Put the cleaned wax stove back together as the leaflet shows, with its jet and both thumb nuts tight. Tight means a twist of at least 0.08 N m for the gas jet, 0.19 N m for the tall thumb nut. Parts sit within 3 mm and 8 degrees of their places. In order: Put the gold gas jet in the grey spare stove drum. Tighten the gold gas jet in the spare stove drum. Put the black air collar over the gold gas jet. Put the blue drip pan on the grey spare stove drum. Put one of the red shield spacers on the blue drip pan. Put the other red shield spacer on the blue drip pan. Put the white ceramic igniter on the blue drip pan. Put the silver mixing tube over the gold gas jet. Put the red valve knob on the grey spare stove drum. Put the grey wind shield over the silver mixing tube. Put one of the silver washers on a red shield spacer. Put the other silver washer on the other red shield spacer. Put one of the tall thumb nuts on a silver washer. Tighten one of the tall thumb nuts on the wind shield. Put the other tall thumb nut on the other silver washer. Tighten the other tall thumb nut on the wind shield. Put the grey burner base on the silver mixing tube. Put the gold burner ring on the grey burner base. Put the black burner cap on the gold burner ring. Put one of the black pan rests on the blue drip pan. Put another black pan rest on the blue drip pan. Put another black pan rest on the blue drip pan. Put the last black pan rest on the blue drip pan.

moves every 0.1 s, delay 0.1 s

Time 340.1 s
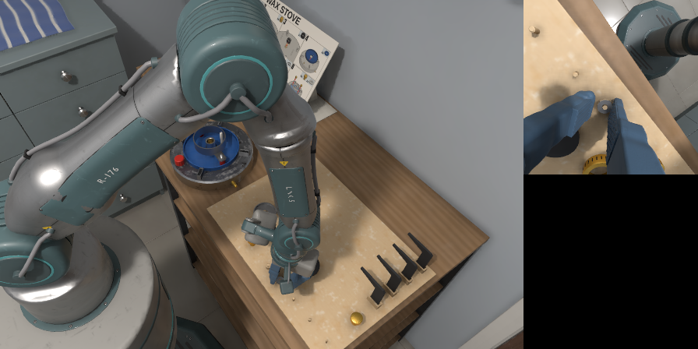C552 R505720345487599505407486534022e488564337

hold
R499499500500500500496
hold
hold
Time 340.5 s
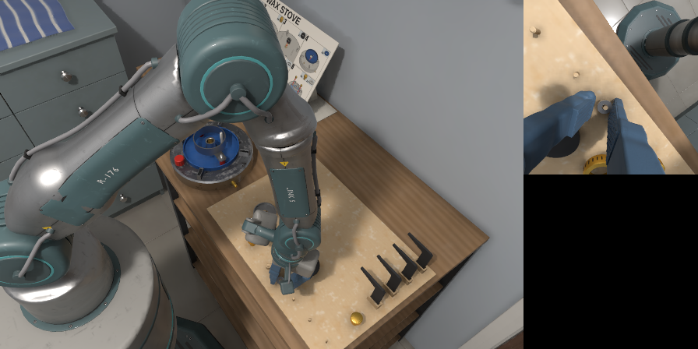C552 R505719345487599505407486534018e488564337

hold
hold
R499498500500500499497
hold
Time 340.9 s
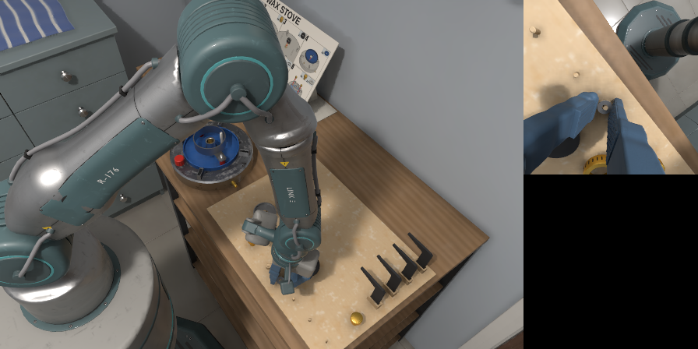C552 R505719345487599505407486534014e488564337

R499499500500500500500
hold
hold
hold
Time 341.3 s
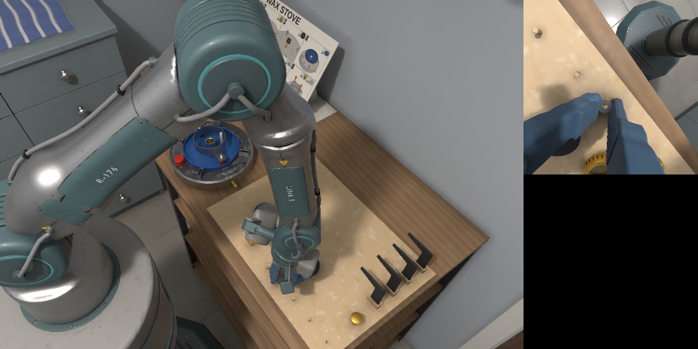C552 R505719345487599505407486534014e488564337

hold
hold
R498500501
R498498501
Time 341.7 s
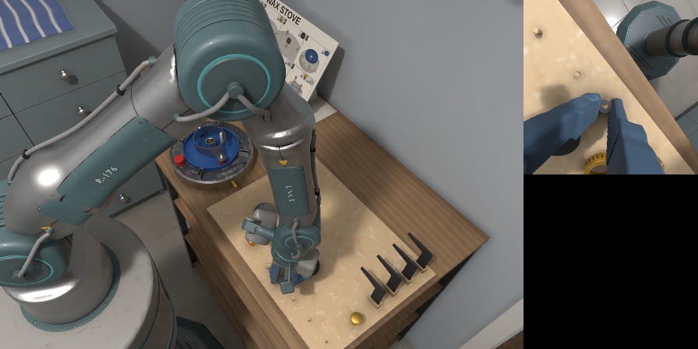C552 R505719345487599505407486534015e488563337

R498497500
R498497500500500500507
hold
hold
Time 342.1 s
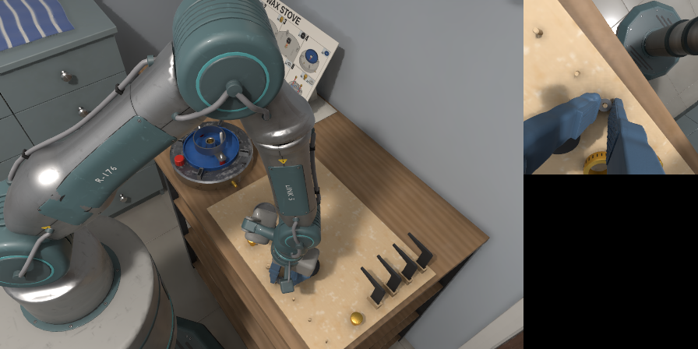C552 R505718345487599505407486534015e487563337

hold
hold
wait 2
R498499500500500501500
R498499500501500502500
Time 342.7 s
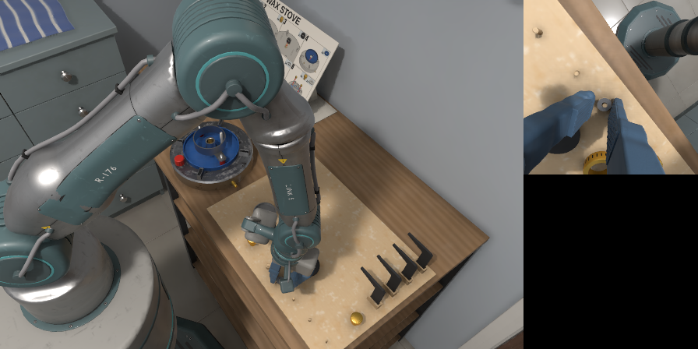C552 R505718345486599505407486534022e487563337

R499500501501500503500
R499500501501500503500
R499501501501500503500
R498501500
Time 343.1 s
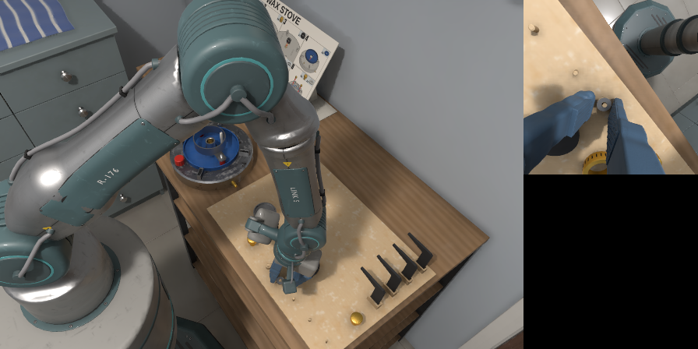C552 R505719346482598507408481534022e489565336

hold
R499500500
hold
hold
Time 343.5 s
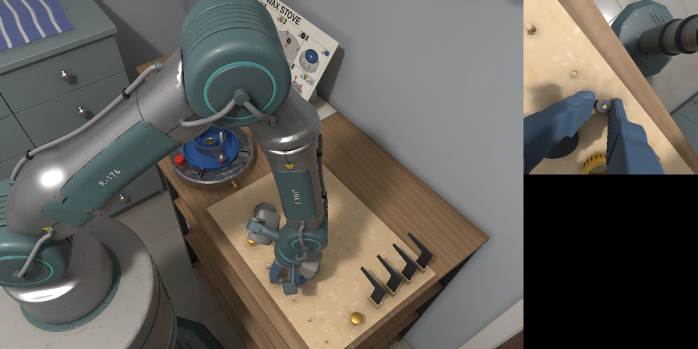C552 R505720346481598507408480534022e489565336

hold
R498499500500500500497
hold
R499499500500500500507
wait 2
R499500500
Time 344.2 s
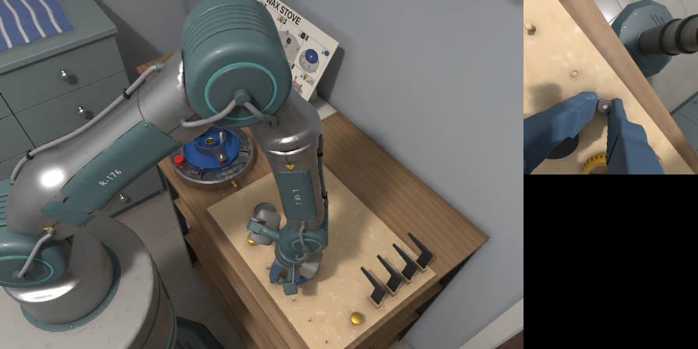C552 R505720346481598507408480534019e489565336

R499501500
hold
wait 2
R499500500500500500496
hold
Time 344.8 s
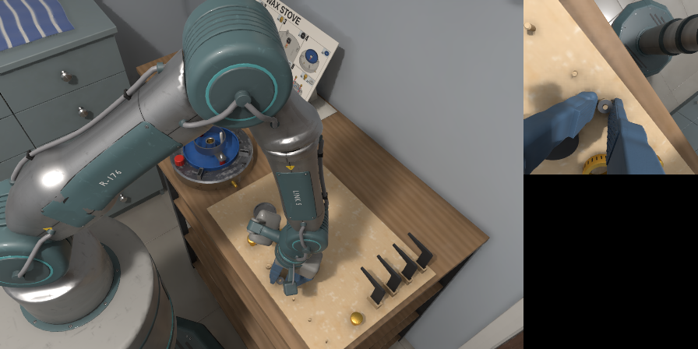C552 R505720346481598507408480534019e490566336

hold
hold
hold
hold
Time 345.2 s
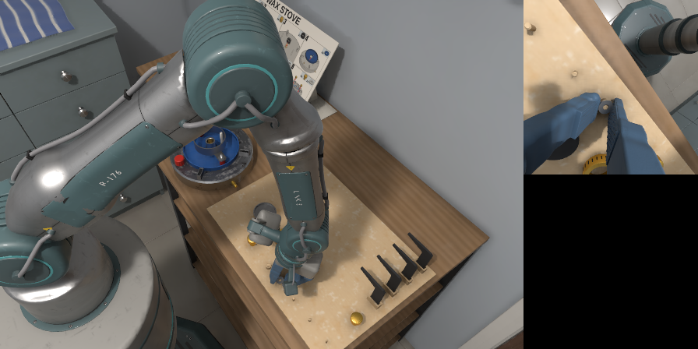C552 R505720346481598507408480534016e490566336

hold
R499500500500500499505
R499500500499500498500
R499499500499500497500
R499499500499500497500
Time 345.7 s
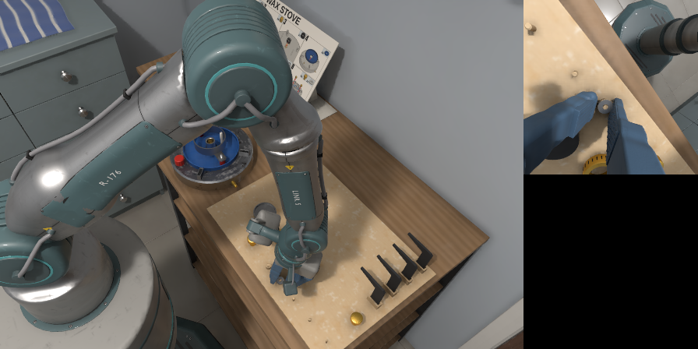C552 R505720346483598506408482534021e489565337

hold
R499500499499500498500
hold
hold
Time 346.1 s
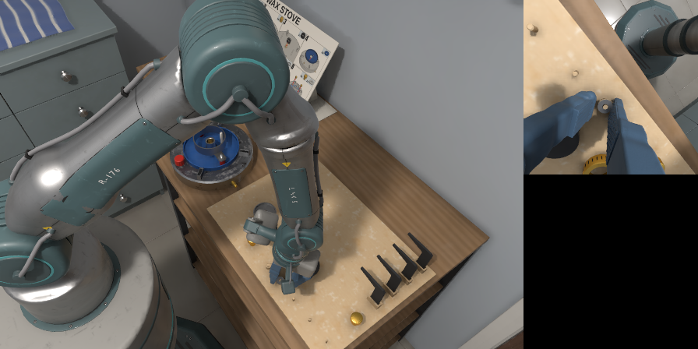C552 R505720346486599505407485534021e488564337

hold
R499500500500500500503
R499500500500500500503
R499500500500500500503
R499500500500500500496
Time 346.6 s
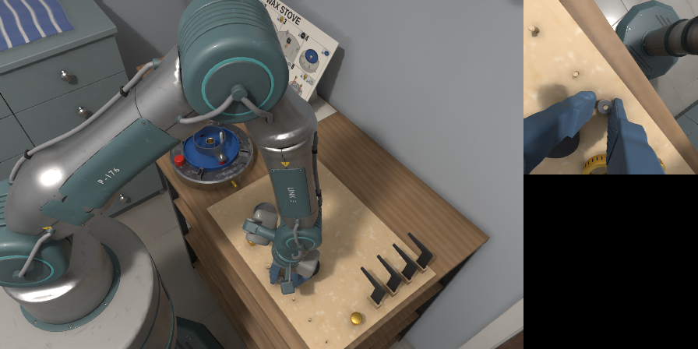C552 R505720345486599505407485534023e489565337

hold
hold
hold
R499500500500500500497
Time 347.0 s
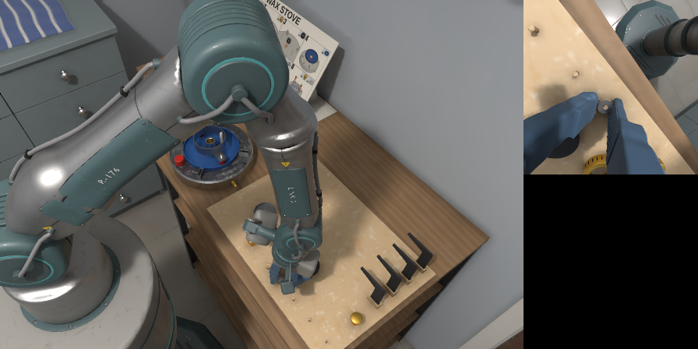C552 R505720345486599505407485534018e489565337

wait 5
R499499500
R499498500
hold
R499497500
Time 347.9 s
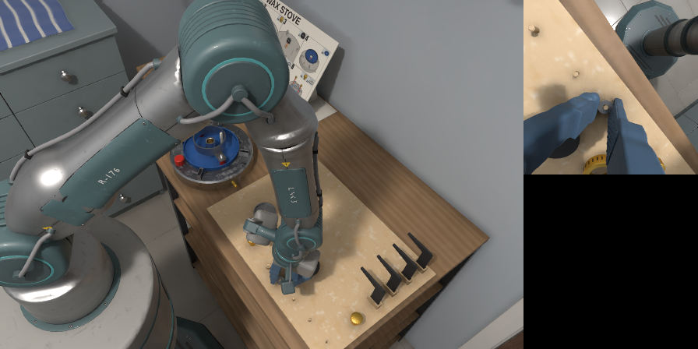C552 R505720345486599505407485534016e488564337

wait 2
R499498499
hold
R499498500
hold
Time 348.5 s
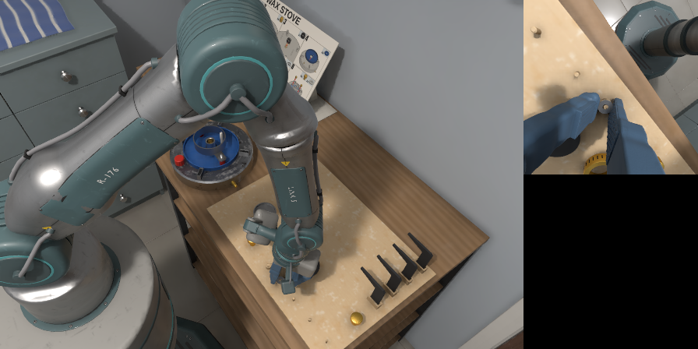C552 R505719345486599505407485534016e488564337

hold
R499498500
R499497500
R499495500
R498493500
R498490501
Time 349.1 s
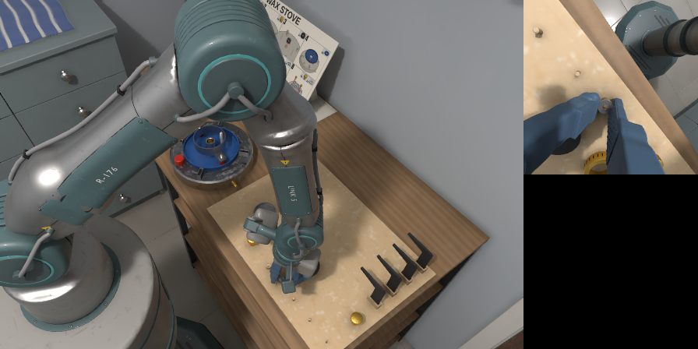C552 R505718345486599505407485534016e487563337

R497486502
R497482504
R495479506
R493477510500498500500
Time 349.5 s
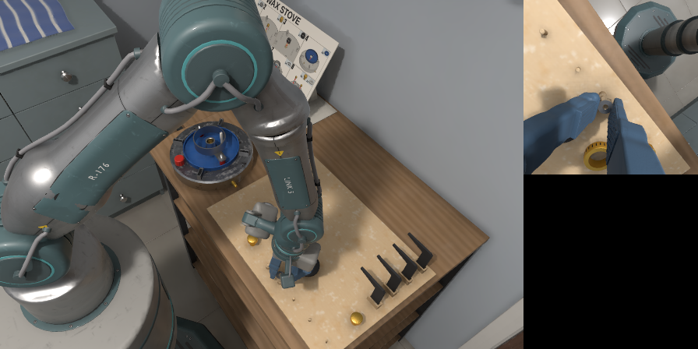C552 R505712347486599505407485534016e482557337

R490477515500497500500
R488480520500495500500
R485483524500493500500
R482485529500492500500
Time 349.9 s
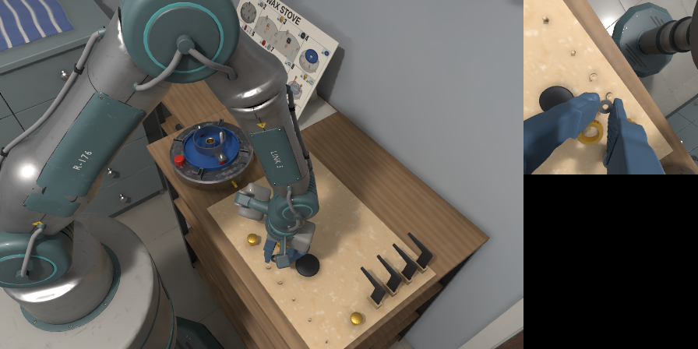C552 R500703354486599504405485529016e473551342

R480487533500491500500
R479489535500490501500
R480489535501490501500
R480488535501490500500
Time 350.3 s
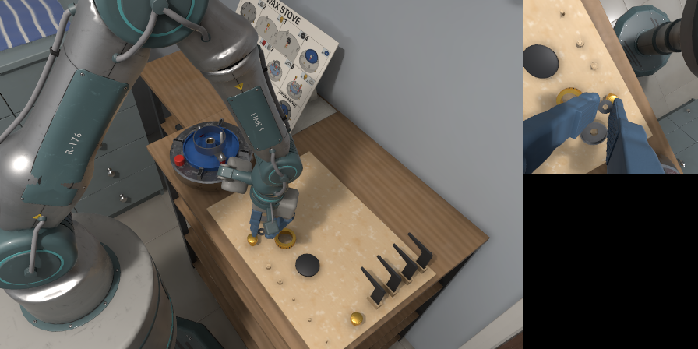C552 R492698368485599501402485515016e465547350

R479487534501490500500
R478488534501491501500
R479489534501491501500
R480490534501490501500
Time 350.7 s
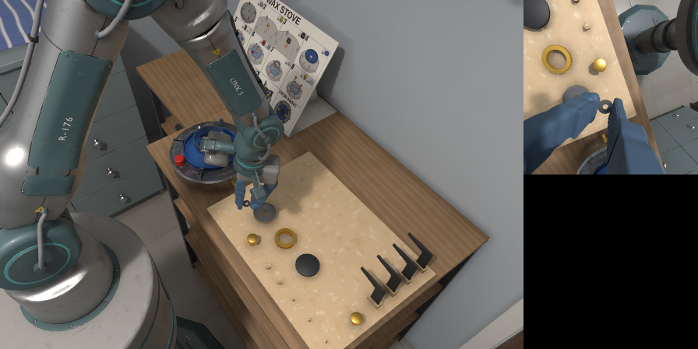C552 R483693383485599500401485501016e456545357

R481491535501490500500
R481493535500491500500
R481495534500491501500
R482498535501491501500
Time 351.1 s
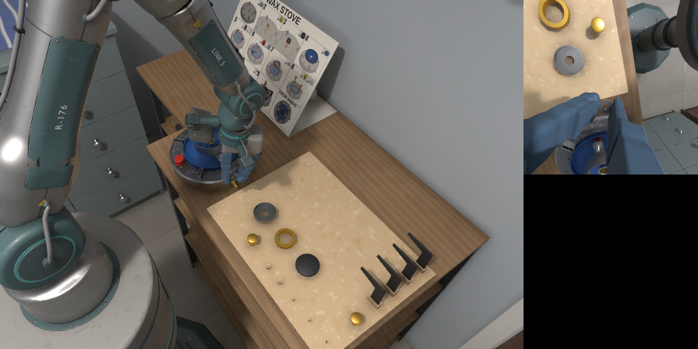C552 R475690398486599497402485487016e450545365

R482499537501492501500
R482500537501492500500
R483500537501492500500
R483500537501492501500
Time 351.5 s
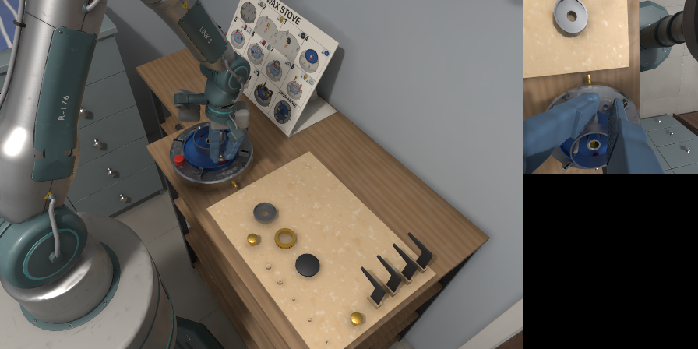C552 R468690414486599495405485474016e445548374

R483500537501491501500
R482500536501491500500
R481500535501492500500
R481500534501492500500
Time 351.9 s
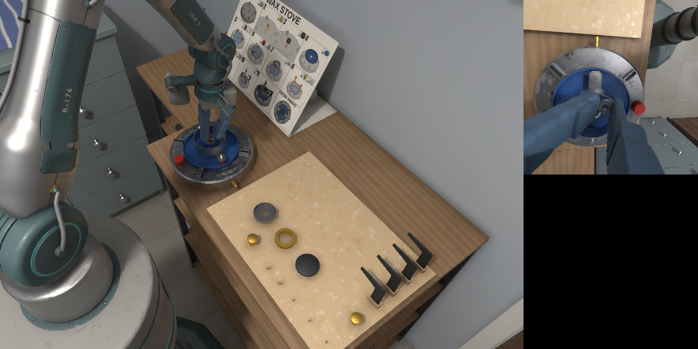C552 R460691430486599493409485462016e441553383

R482501533501492501500
R485503529501493501500
R488506525501495500500
R491509518501496500500
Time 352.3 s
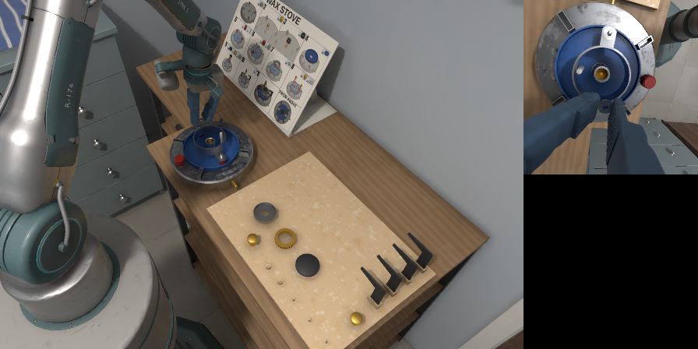C552 R453692444487599492414485452016e437558391

R493511513
R496513506
R498514502
R500512500500500500500
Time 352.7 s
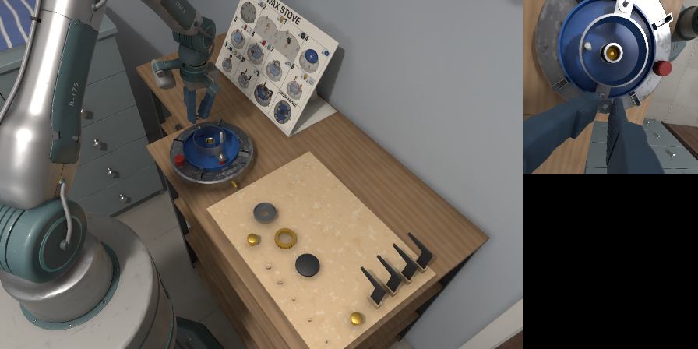C552 R450698450487599492415485450016e437563395

R500508500
R500505499
R500502499
hold
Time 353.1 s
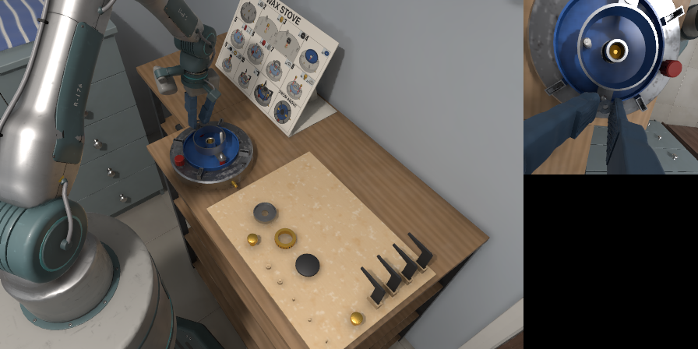C552 R450702450487599492415485450016e438565397

hold
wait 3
R501498497
hold
hold
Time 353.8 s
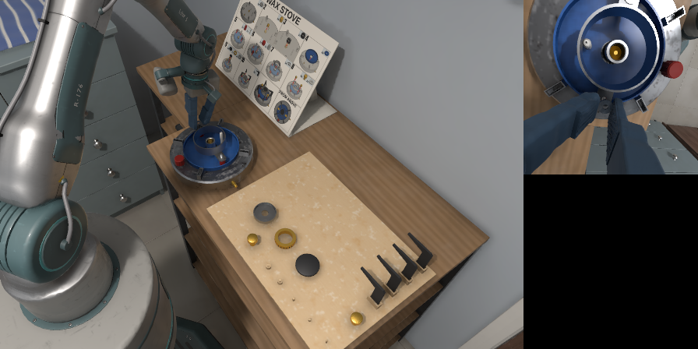C552 R450702450487599492415485450016e438565397

hold
R500500498
R500501498
R500502498
R500503499
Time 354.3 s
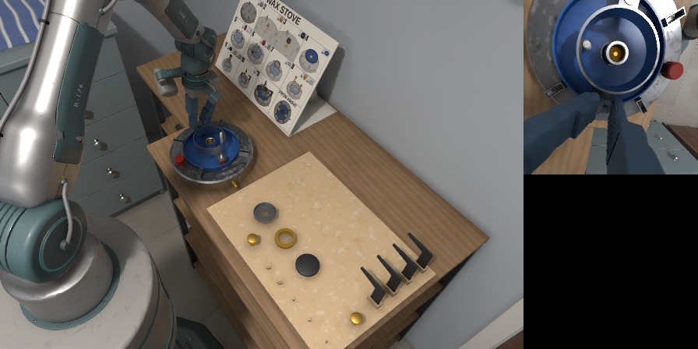C552 R450703449487599492415485450016e438565397

R500503499
hold
hold
R500499499
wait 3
